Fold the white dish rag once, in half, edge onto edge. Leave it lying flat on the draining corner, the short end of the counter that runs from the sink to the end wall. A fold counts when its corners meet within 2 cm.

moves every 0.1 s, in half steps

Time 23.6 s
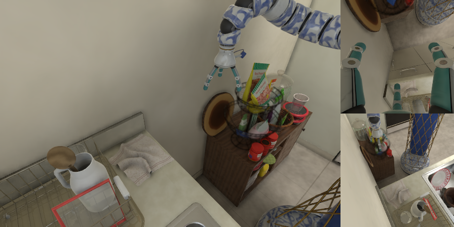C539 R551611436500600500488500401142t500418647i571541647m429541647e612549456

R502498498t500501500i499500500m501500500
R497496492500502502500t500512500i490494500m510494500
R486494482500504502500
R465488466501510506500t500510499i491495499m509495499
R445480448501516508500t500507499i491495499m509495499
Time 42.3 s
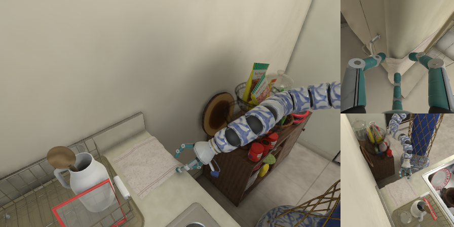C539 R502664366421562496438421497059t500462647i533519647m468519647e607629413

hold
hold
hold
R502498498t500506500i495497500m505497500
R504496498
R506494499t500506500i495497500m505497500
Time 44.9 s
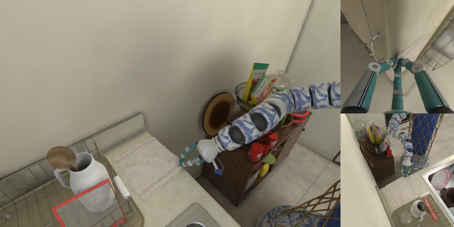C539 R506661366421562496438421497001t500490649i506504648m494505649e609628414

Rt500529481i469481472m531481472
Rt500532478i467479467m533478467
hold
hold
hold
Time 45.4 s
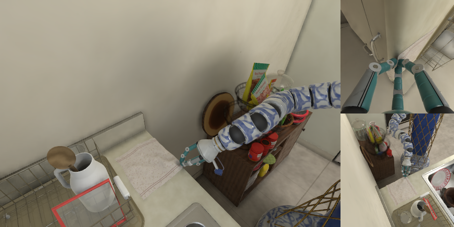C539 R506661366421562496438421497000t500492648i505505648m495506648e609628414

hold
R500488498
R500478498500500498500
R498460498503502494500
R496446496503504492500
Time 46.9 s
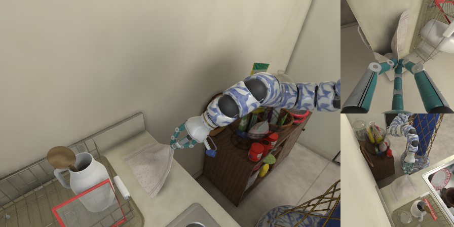C539 R496628361433574505426433499000t500491648i505505648m495506648e584602403

R453452473503506488500e440448443
R455458473503506490500
R464470476503504492500
R474478483502504496500
R487488489
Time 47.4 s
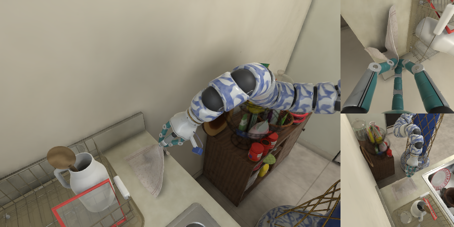C539 R487620357439579508421439500000t500491648i505505648m495506648e573593392

hold
hold
hold
R502498498
hold
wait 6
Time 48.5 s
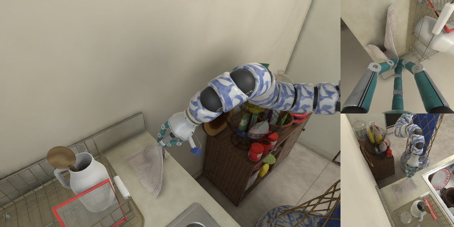C539 R486620356439578509421438500000t500491648i505505648m495506648e572593391

R503506494500496498500
R505514490503492494500
R508528485505484490500
R510540479507478487500
R513552473508474485500
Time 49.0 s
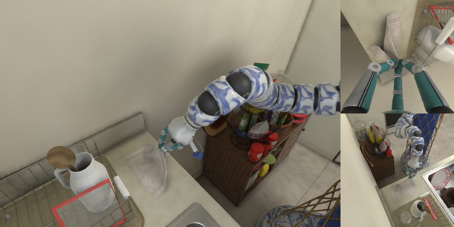C539 R488625354443582505418444490000t500491648i504505647m495506648e572594390

R511556469508470485500
R505556468508468483500
R498554466508468481500
R488552465508468481500
R480550462510468481500
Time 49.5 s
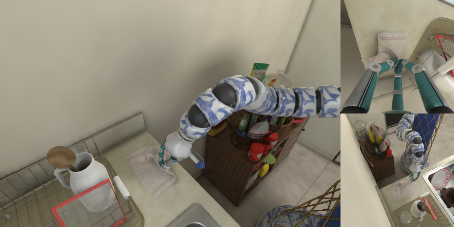C539 R487638346455589498416457467000t500491648i504505647m495506648e570598385

R478548463510468483500
R478544463510468485500
R481542470507472487500
R485540474507476489500
R486538480505480490500
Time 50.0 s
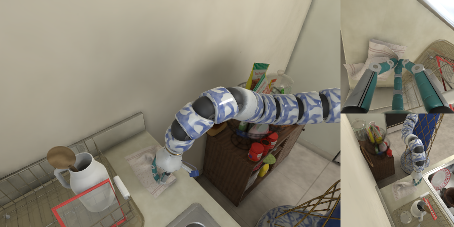C539 R483649340467594495421469447000t500491648i504505647m494506648e564599373

R488534481505482490500
R490532483505484490500
R494530483505486492500
R495526489505488494500
R497516494504492496500
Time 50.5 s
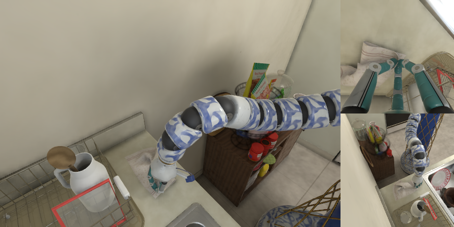C539 R480656337474596494426476437000t500491648i504505647m494506648e560599365

R499508494
hold
hold
hold
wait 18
R504494502
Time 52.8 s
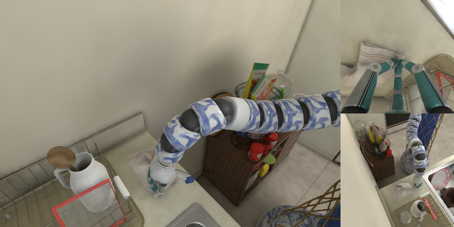C539 R480657336474597495426477436000t500491648i504505647m494506648e560598363

R508488505
R511480511
R514474516
R514474516
R511478513
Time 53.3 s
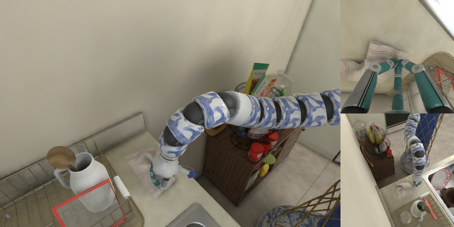C539 R483653339474596495426477436000t500491648i504505647m494506648e561598367

R505494507
R502508500
R499520494
R497522492e504502484
R497520492
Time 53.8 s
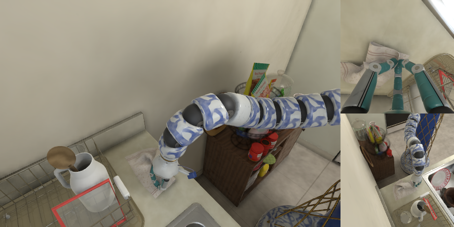C539 R482656339475597495426477436000t500491648i504505647m494506648e561599367

R497512492
hold
hold
R502500500
hold
hold
R502498498
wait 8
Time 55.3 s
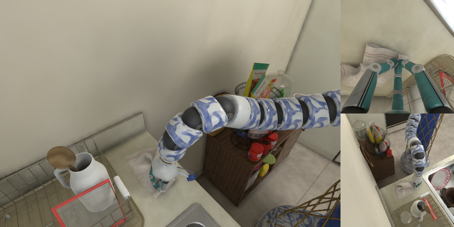C539 R482657338474597495426477436000t500491648i504505647m494506648e561599365

R506490503
R510480505
R515466512
R519458514
R520452518
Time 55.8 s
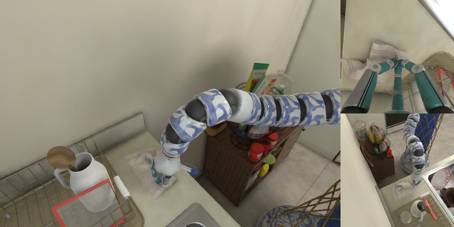C539 R484651340474596495426477436000t500491648i504505647m494506648e562597369

R524454523
R528458525
R528462525
R524470523
R518476516
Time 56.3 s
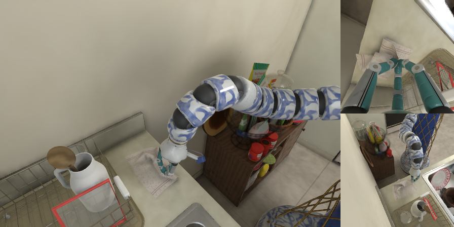C539 R489643346474596495426477436000t500491648i504505647m494506648e563594379

R508490503
R497506494
R486520482
R480528478
R480532476
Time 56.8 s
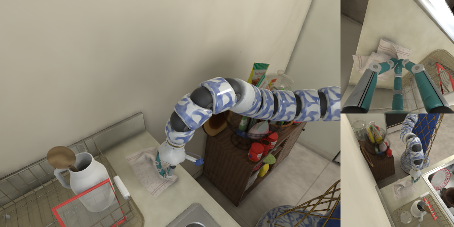C539 R487646344475597495426477436000t500491648i504505647m494506648e562595376

R482534478
R484534482
R486532480
R488532483
R490532483
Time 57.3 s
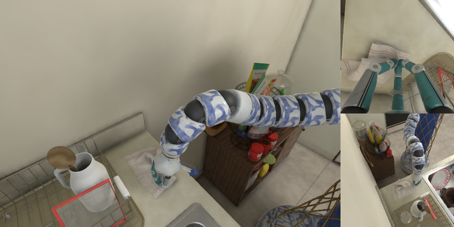C539 R484654340475597495426478436000t500491648i504505647m494506648e561598369

R489526487
R491516489
hold
R500502496
hold
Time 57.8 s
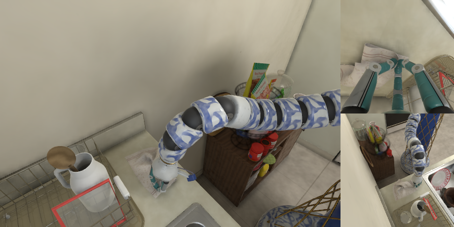C539 R482657338474597495426477436000t500491648i504505647m494506648e561599366

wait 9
R500498498t500529480i470480471m531479470
R500496498t500513489i485489485m516488484
R498496496t500491497i509503497m492502496
R496496496t500481499i521510500m480509499
R495496493t500478501i524513502m478511501
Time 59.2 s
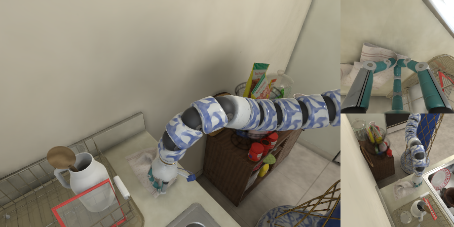C539 R481657338474597495426477436013t500483645i511507644m488507644e561599365

R495496491t500486501i516509502m485508502
R497494490t500496500i506504501m494503501
R497494490i501500500m499501500
R495494491
R495494491
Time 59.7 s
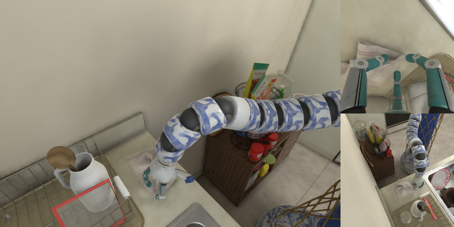C539 R480656336474597495426477436045t500470646i526515647m474515646e560598362

R495494491
R495494489
R495494489
R495494489
R497494490
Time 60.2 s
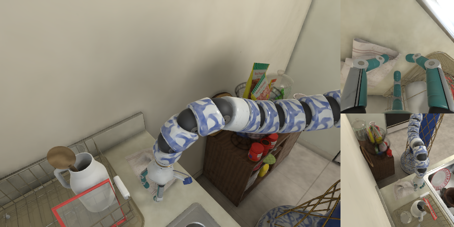C539 R478655334474597495426477436045t500470646i526515647m474515646e559596359

R497492492
R501482494
R504472500
R509458509e501480514
R514450518498502504500e507480533
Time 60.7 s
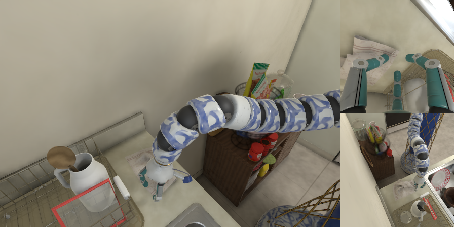C539 R478651334474596495426477436045t500470646i526515646m474515646e558594359

R518454536493508507500
R522466559491516513500
R526478575486522517500
R527482583484524520500
R529488586482524520500
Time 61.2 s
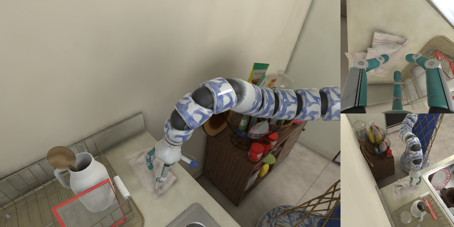C539 R483643346463593492423465447044t500470646i526515646m474515646e565596381

R527490583482524520500
R525494569484520514500
R519494552487516513500
R511496531
Re506520515
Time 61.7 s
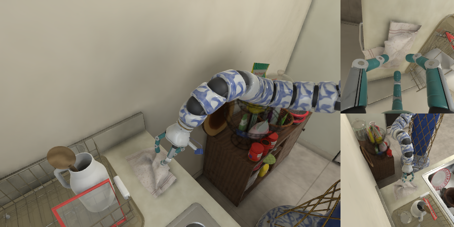C539 R487642360451587489421451463044t500470646i526515646m474515646e574600403

hold
hold
hold
R500500502t500493500i505504500m494503500
R495504508498502500500t500484500i513508500m486508500
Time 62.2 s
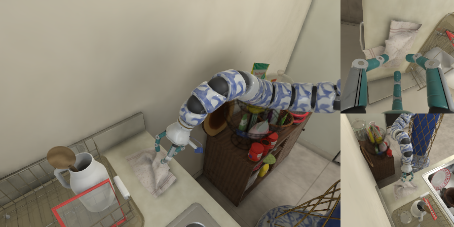C539 R487642361451587489421451463047t500468646i527515647m473516646e574602403

R491510513496504502500
R486516519496504502500
R486520523494504501500i504502500m497502500
R483520524494504501500
R481520526494504501500
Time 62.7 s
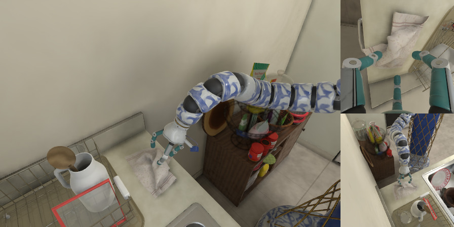C539 R484645366451586487420449468075t500454646i539523647m460523646e574604405

R481520524494504501500
R481520524494504501500
R486522523494504501500
R488524519496504502500
R493524513
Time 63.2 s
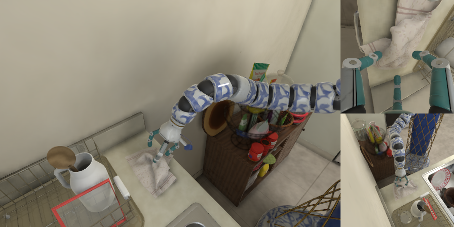C539 R479651371450585484419448473076t500454646i540523647m460523646e574607407

R497522508
R500520504
R502516502
R502512500
R506506503
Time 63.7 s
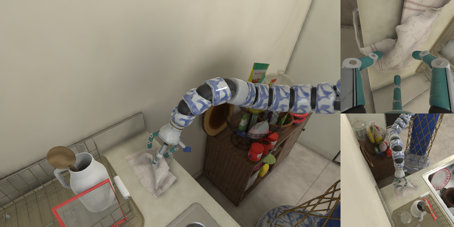C539 R479655373449585484420447473075t500455646i540523647m460523646e575610407

R508502503
R512502505
R515502506t500497501
R515502506
R514502505t500496501
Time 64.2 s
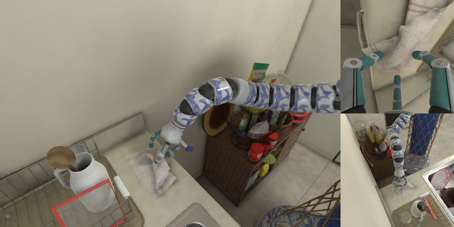C539 R481655374449585484420447473074t500456646i540523647m460523646e576610409

R510502503t500495501
R508500503
R506492501
R506482501t500496500
R506474501
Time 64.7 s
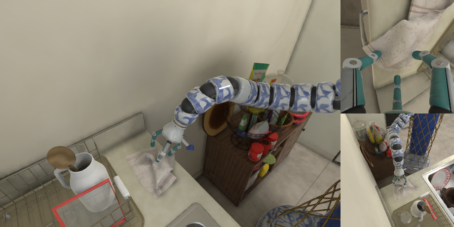C539 R482654375449585484420447473077t500452647i540523647m460523646e577610411

R506470501t500501499
R504478500t500503499
Rt500502500
Rt500501500
R502496496
hold
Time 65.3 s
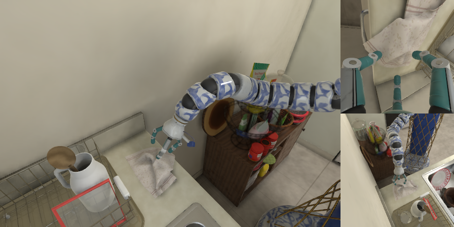C539 R482650375449585484420447473076t500454646i540523647m460523646e577608412

Rt500505500i496498500m504497500
R508496501498500504500
R516494504497500508500t500505500i496498500m504498500
R529490507494500515500t500505500i496497500m504498500
R543490511494500521500t500507499i491495498m509495498
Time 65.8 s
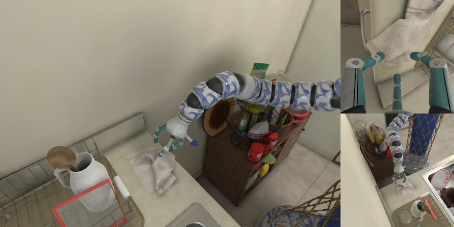C539 R485649376444581483423442474063t500461647i535520647m466520646e580609415

R553496514491500525500t500502500i497499500m502499500
R557500514489500527500t500510498i488493497m512493497e593548556
R555510516489500529500t500498501i502501501m498501501e599556551
R551512515489498529500t500497501
R541514512491498525500
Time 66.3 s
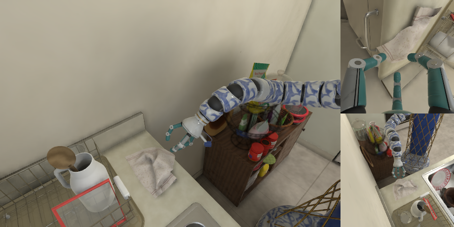C539 R496650380429567478436426479056t500463647i531518646m469518646e600618427

R529508507492498519500
R518506502
hold
hold
R502498498
hold
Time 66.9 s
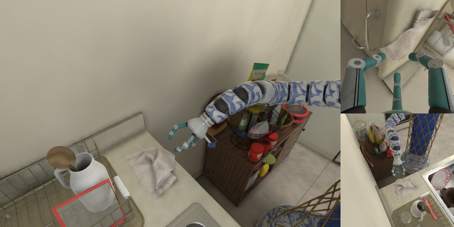C539 R499651380425562476441421481059t500462647i532519647m468519646e608622430

R502498498
hold
R500504500
R500512500
R500526502
R497544506
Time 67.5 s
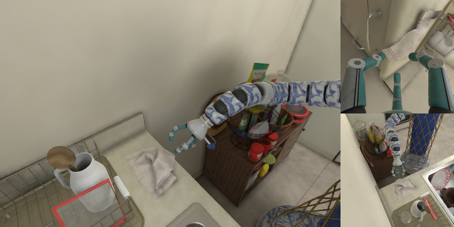C539 R499654381425562476441421481059t500462647i532519647m468519646e608623430

R493554505
R488556503
R484546498
R479532492
R475514485
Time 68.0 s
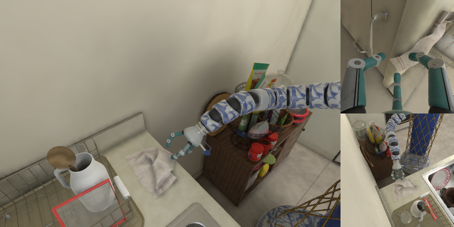C539 R495664381425562475441421481059t500462647i532519647m468519646e608629427

R475502485
R479496490
R485492492
hold
R497494494
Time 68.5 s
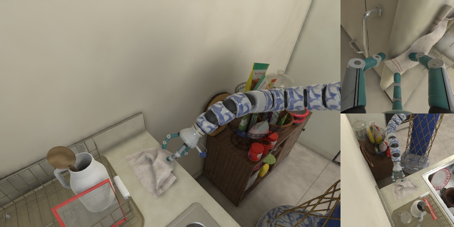C539 R491664380425562476441421481059t500462647i532519647m468519646e604629424

R500496496
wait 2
Rt500506500i496497500m504498500
R504496498
R506496499t500506500i495497500m504498500
R506494501t500506500i495498500m504498500
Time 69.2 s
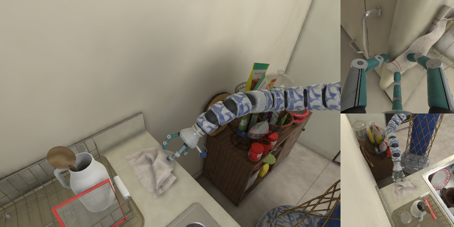C539 R491664379425562476441421481049t500468647i529516647m471517646e604629424

R506496501t500506500i495498500m504498500
R506496501t500506500i495498500m504498500
R506496499t500506500i496497500m504498500
R506494499t500506500i496497500m504498500
R506494501t500506500i496497500m504497500
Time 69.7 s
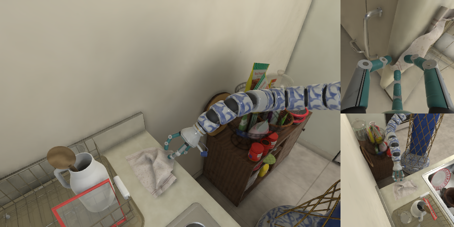C539 R492663380425562476441421481034t500478647i522513647m477514646e605629425

R506496501t500506500i495497500m504497500
R506496501t500506500i495498500m504497500
R508496501t500506500i495497500m504498500
R508494501t500506500i495497500m504498500
Rt500506500i495497500m504498500
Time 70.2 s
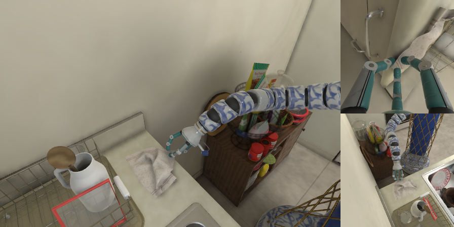C539 R493662380425562476441421481017t500487647i515509647m483510647e606629426

R506494499t500506500i495497500m504498500
R506494499t500506500i495497500m504498500
R508494499t500506500i495497500m504497500
R508496499t500506499i495497499m504497500
R508496499t500506499i494496499m504497500
